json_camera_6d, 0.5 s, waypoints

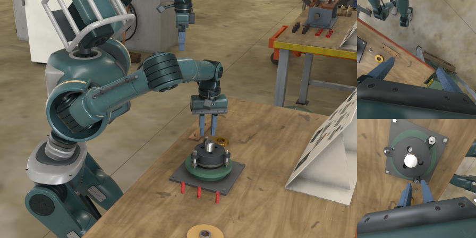R 94 40 1523, -2 90 44, -99 3 -11, 24. L 14 -291 1801, -2 90 44, 4 -44 90, 110. Base. Camera 822, 2 -90 -44
{"right": {"position": [0.094, 0.040, 1.523], "rotation": [0.113, 0.436, -0.893, -0.993, 0.035, -0.109], "gripper": 0.024}, "left": {"position": [0.014, -0.291, 1.801], "rotation": [-0.999, -0.034, 0.027, 0.039, -0.437, 0.898], "gripper": 0.110}, "base": [0.000, 0.000, 0.000]}

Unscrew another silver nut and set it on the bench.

{"right": {"position": [0.092, 0.057, 1.530], "rotation": [0.094, 0.437, -0.895, -0.995, 0.026, -0.092], "gripper": 0.024}, "left": {"position": [0.014, -0.290, 1.801], "rotation": [-0.999, -0.034, 0.027, 0.039, -0.437, 0.898], "gripper": 0.110}, "base": [0.000, 0.000, 0.000]}
